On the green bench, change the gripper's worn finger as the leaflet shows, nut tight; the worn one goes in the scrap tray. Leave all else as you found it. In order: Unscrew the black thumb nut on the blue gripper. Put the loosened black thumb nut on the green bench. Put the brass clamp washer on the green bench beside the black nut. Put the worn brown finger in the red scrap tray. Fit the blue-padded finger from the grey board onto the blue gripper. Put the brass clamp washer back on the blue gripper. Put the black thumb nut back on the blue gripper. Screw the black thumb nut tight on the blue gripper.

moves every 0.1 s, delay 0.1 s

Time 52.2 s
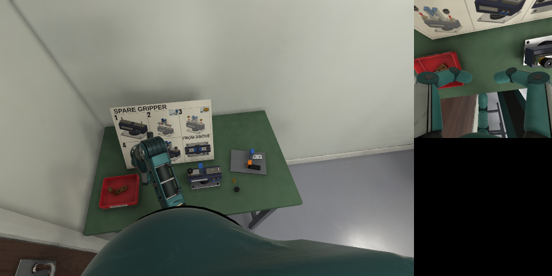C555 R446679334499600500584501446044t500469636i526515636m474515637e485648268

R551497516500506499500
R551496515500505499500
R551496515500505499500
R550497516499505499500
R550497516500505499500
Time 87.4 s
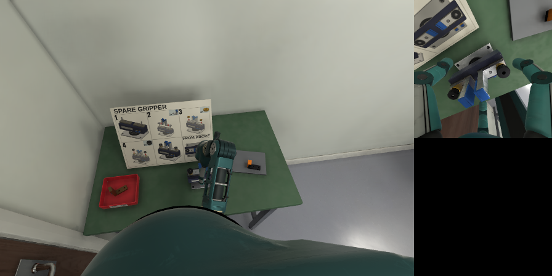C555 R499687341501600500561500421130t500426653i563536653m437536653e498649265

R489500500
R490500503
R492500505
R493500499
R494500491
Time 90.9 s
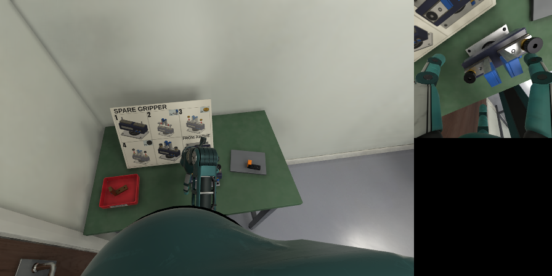C555 R485687335500600500561500421148t500415653i576544651m427542653e495650258

R507501520
R514500520i502501499
R518500515i506504498
R518500507i511506496
R513500494i513508495
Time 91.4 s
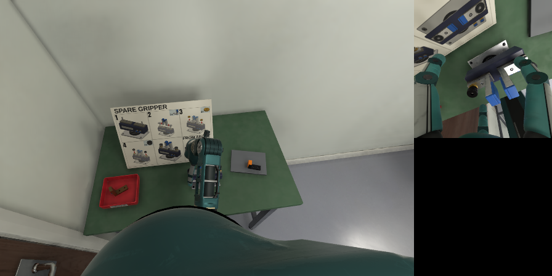C555 R490688343500600500562500421146t500415653i565537656m427542653e496649266

R505499483i512507495
R494499477i507504497
R486500477
R482501485i495497502
R483501495i492495504
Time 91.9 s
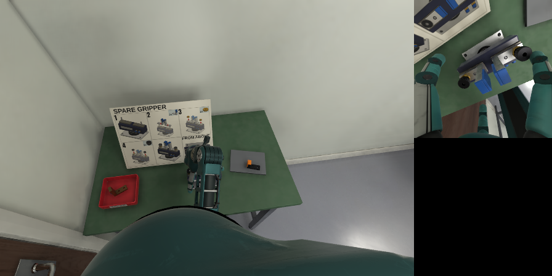C555 R488687335500600500561500421148t500415653i583548647m427542653e495650260

R490500508i490494505
R499500518
R508500523i496498502
R515502523
R519502516
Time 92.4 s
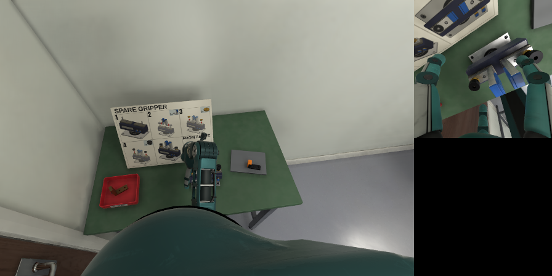C555 R487687341500600500561499421146t500415653i565538655m427542653e495650263

R520501508i511506496
R514500501i512507496
Ri507504497
Ri501500500
hold
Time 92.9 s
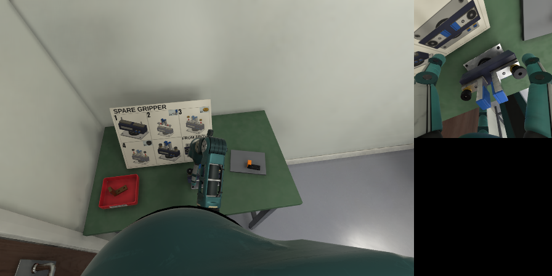C555 R492688344500600500561500421148t500415653i575543652m427542653e496649267

hold
Ri499499500
R501500501
hold
R500500500
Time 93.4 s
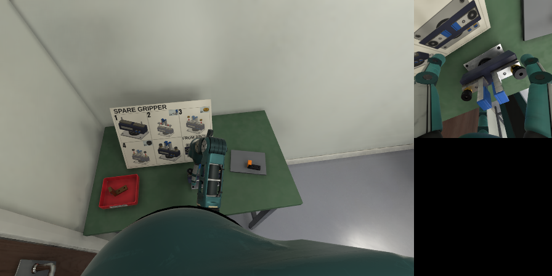C555 R492688344500600500561500421148t500415653i573542653m427542653e496648267

hold
hold
R499500491
R498500481
R492500477
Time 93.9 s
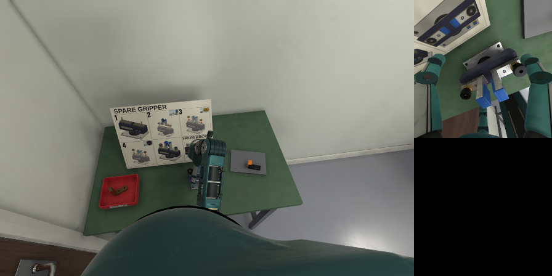C555 R492688341500600500561500421148t500415653i574543652m427542653e496649265

R485500477
R481500484i492495504
R482501495i489494506
R489501508i491495504
R499500518i498499501
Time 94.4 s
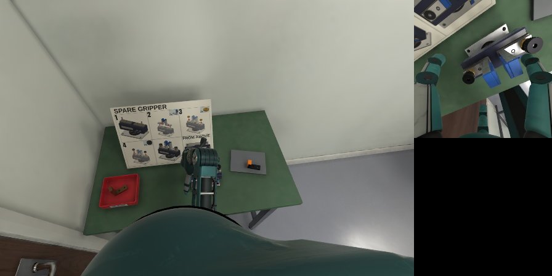C555 R486688335500600500561500421148t500415653i572542653m427542653e495650258

R509499521i501501499
R515499519
R518500512i508505497
R517500504i512507496
R512500492i514508495
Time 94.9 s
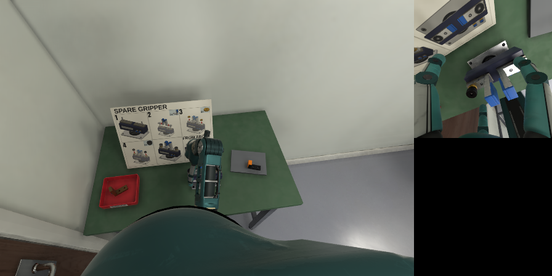C555 R490688343500600500562500421145t500415653i564537656m427542653e496649266

R505499482i513508494
R495499476i508505496
R486500477
R482500486i497498501
R483500497i494496503
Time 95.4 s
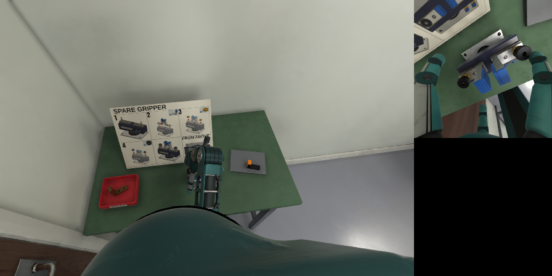C555 R488688335500600500561500421148t500415653i582547648m427542653e495650259

R490501509i493496503
R499501517i494497503
R509500523i496497502
R516501525
R519502517
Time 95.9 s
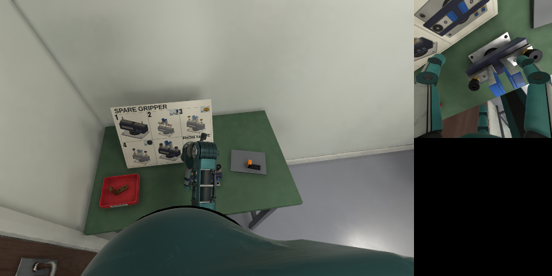C555 R487688341500600500560500420146t500415653i565537655m427542653e495650263

R518501507i512507496
R511500492i512507496
R503499482
R493499478i501501500
R486501479i496498501
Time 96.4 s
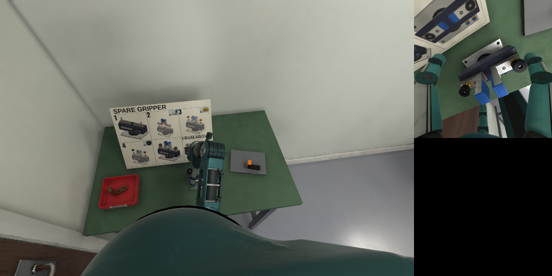C555 R491688339500600500561500421148t500415653i580546650m427542653e495649263

R483502486i492495504
R483502495i488493505
R489501508i488493505
R498501517i495497502
R507500521i501500500
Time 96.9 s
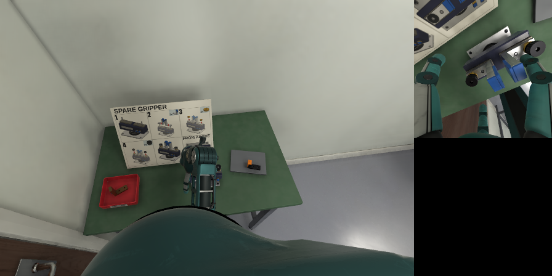C555 R485688337500600500561500421148t500415653i571541653m427542653e495650259

R513499520
R517499513i507504498
R516499504i510506497
R511499492i510506496
R503499483i507504497
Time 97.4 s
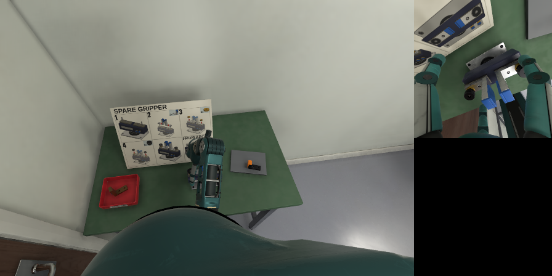C555 R491688343500600500561500421148t500415653i573542653m427542653e496649266

R494500478
R487501477i498499501
R483501484i493496503
R484501494i489494505
R490501508i490494504
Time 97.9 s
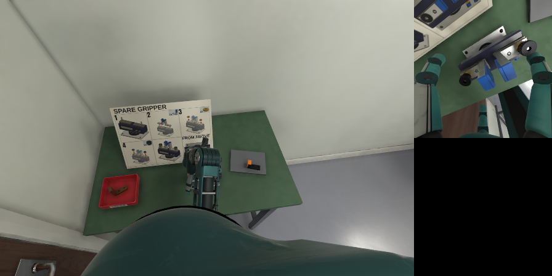C555 R487688334500600500561500421148t500415653i579545650m427542653e495650258

R498501517i495497502
R508499522i499500501
R515500522
R518500516i508504498
R518500508i513508495
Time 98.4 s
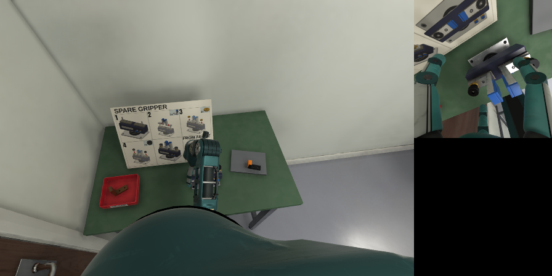C555 R489688343500600500561500421145t500415653i564537656m427542653e496649265

R509500499i512507495
R499499493i504502498
R498500489i499500500
R502501487
R501502484i496498502
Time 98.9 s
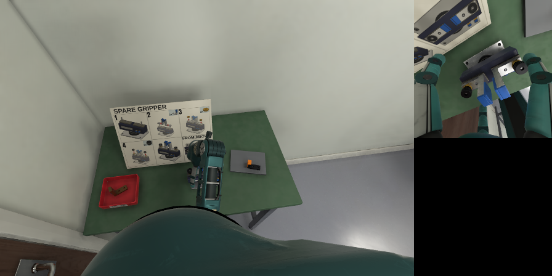C555 R492688341500600501562500421148t500415653i577544651m427542653e496649265

R499501482
R503500485i493496503
R508500492i492495504
R510500506i497498501
R507500519i501500500
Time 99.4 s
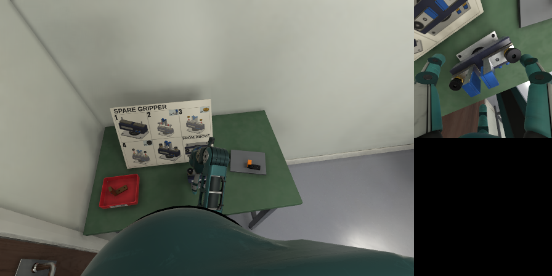C555 R494688335500600500561500421148t500415653i571541653m427542653e496650259

R498501523
R489500519
R488499507
R491499496
R498499490
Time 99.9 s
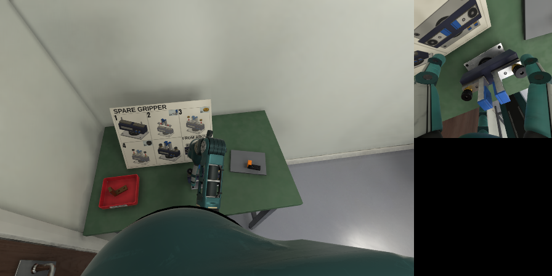C555 R492688343500600499561499421148t500415653i573542653m427542653e496649266

R504500487
R502501483
R497500482i496498501
R501499485i494497502
R507499492i493496503
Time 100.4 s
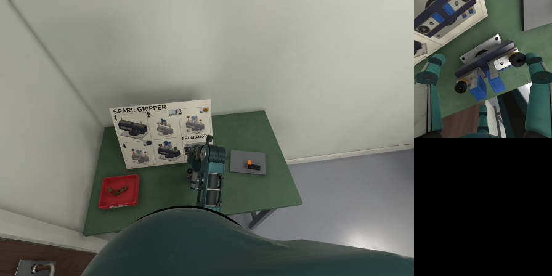C555 R492688336500600500562500421148t500415653i577544651m427542653e495650260

R509500507
R507500519i500500501
R499501522i501501500
R492501519
R492500510
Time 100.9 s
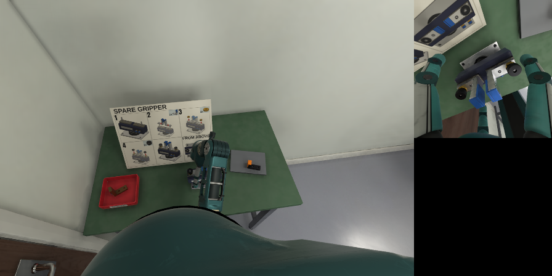C555 R494688342500600500561500421148t500415653i573542653m427542653e496649264

R496499502
hold
hold
hold
hold
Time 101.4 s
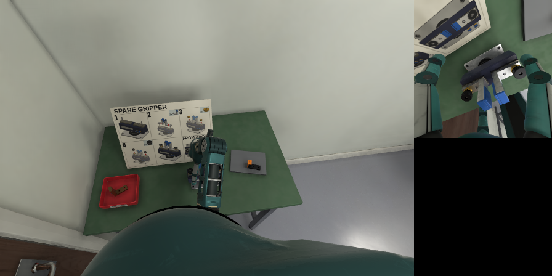C555 R493688344500600500561500421148t500415653i573542653m427542653e496648267

R496500497
R494499492
R499499489
R504500487
R502500483i498499500
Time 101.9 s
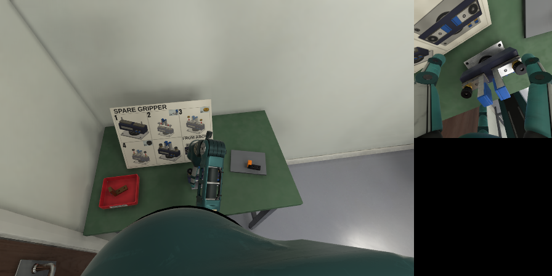C555 R492688341500600500562500421148t500415653i575543652m427542653e496649264

R498500482
R502500485i495497502
R508500493i494497503
R510500507i498499501
R507501519
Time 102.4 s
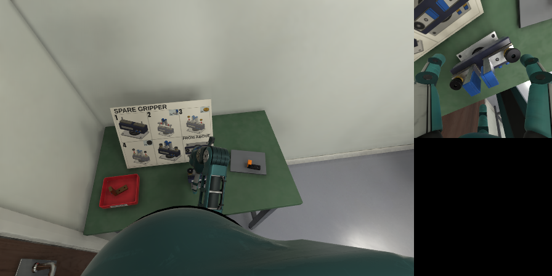C555 R495688336500600500561500421148t500415653i572542653m427542653e496650259

R498501522i501501500
R489501518
R487500507
R491499496
R499499490
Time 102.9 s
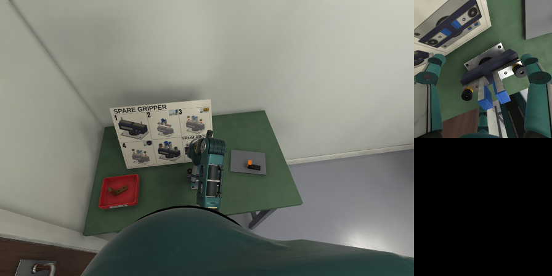C555 R491688343500600500561499421148t500415653i573542653m427542653e496649266

R504500487i499499500
R502501483i497498501
R498501482i495497502
R501501486
R507500493i493496503
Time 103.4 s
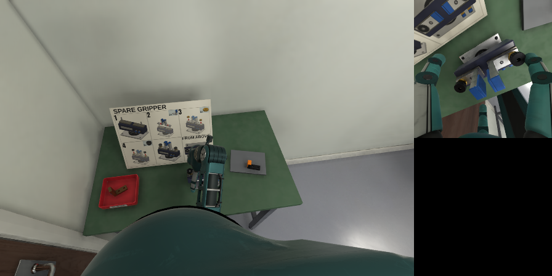C555 R492688336500600500562500421148t500415653i576544651m427542653e495650260

R509501507
R507501519i500500499
R499501523i502501499
R491500520
R491499510
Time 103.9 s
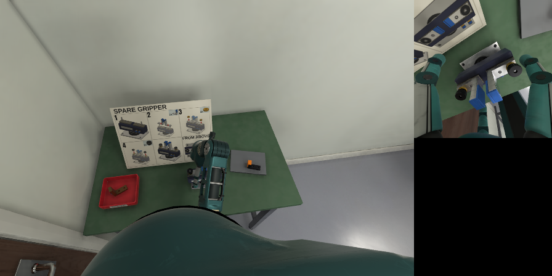C555 R494689342500600500561500421148t500415653i572542652m427542653e496649264

R496499502
hold
hold
hold
hold
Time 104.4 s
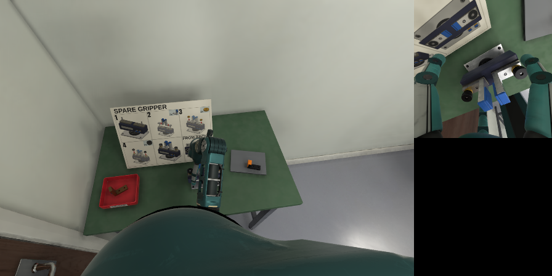C555 R492688344500600500561500421148t500415653i573542652m427542653e496648267

R504500500t500506500i495497500m505497500
R509500500t500512500i490494500m510494500
R512500500i490494500m510494500
R513500499t500508499i490494500m509495499
R513500499t500506500i490494500m509495500
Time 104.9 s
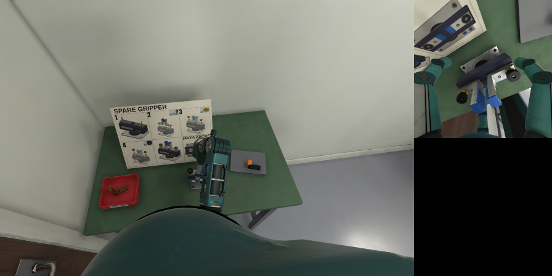C555 R496688344500600500561500421128t500427653i562536653m438536653e498648267

R513501498t500506500i490494500m510494500
R512501497500497500500t500506500i490494500m510494500
R511502497500494500500t500507500i490494500m510494500
R511502497500491500500t500508500i490494500m510494500
R511502497500489500500t500508500i490494500m510494500
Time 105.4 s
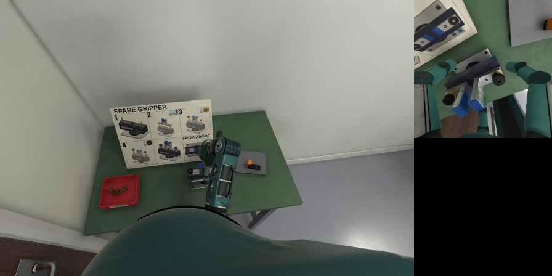C555 R503689343500600500566500425099t500437653i547527653m452528653e499648268

R510503498500487500500t500509499i490494495m510494496
R509504499500485500500t500509500i490494491m510494492
R509503499500485500500t500509500i490494487m510494488
R508503498500485500500t500511498i490494489m511494488
R506503499500486500500t500512492i491495492m510494491
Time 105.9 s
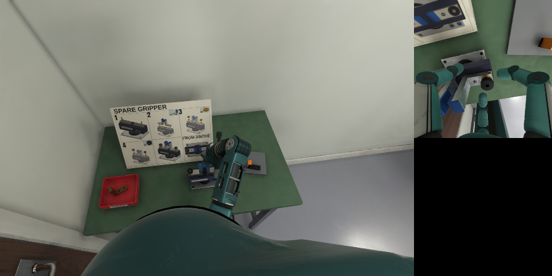C555 R508691342500600500584500445063t500451653i531518642m469518643e502647270

R503502499499488500500t500512489i497498497m503498496
R501501500499490500500t500512487i498499499m502499499
R500500500500493500500t500511491i498499500m501499500
R500500500500496500500t500506498i498499499m502499499
Rt500498504i494497497m506497497
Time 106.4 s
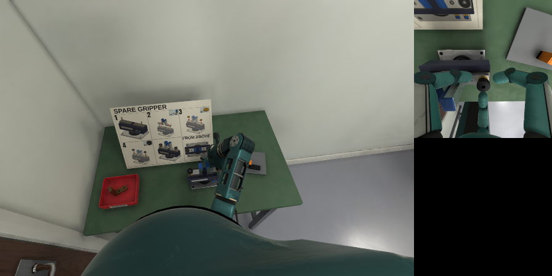C555 R510692342500600500593500462040t500471637i524514637m476514637e504646273

Rt500495502i499500500m501500500
Rt500500497
Rt500503496
Rt500504497
Rt500508499i496498500m504497500
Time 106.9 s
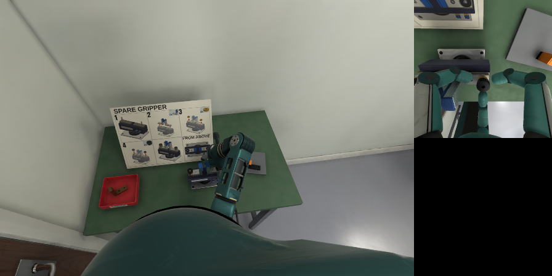C555 R510692342500600500593500463038t500470637i523513636m477513636e504646274

Rt500512500i491495500m509495500
Rt500512500i490494500m510494500
Rt500510500i490494500m510494500
Rt500500499i499499499m501499499
Rt500506493i487492488m513492488
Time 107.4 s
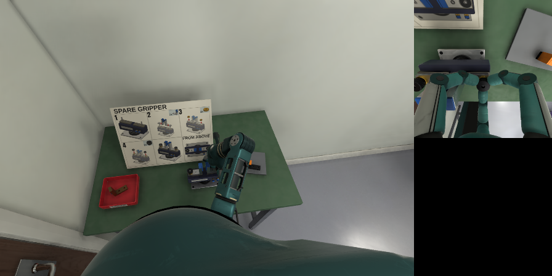C555 R510691342500600500593500463019t500483638i516509638m484509638e504646274

Rt500515485i476486475m524486475
Rt500521481i471483467m529483467
Rt500519484i472484470m528484470
Rt500518486i472484472
R500497500500506500500m528484472
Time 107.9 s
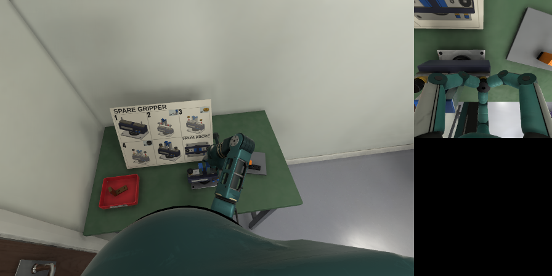C555 R510692341500600500593500462016t500485633i515508634m486508634e504646273

R500497500500518500500
R500497500501525500500
R501497499501527500500
R501497499500527499500
R500497499500528499500
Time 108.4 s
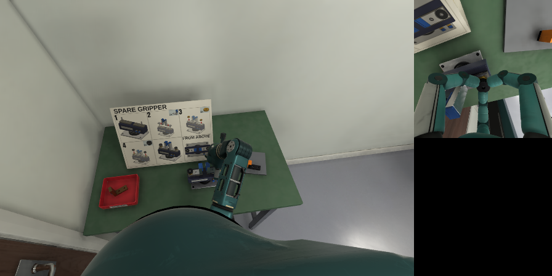C555 R510692341500600500572500431016t500484634i514508635m486508635e502648269

R500497499501528500500
R500497499501527500500
R500497499500527500500
R500498499500527500500
R500497499501521499500
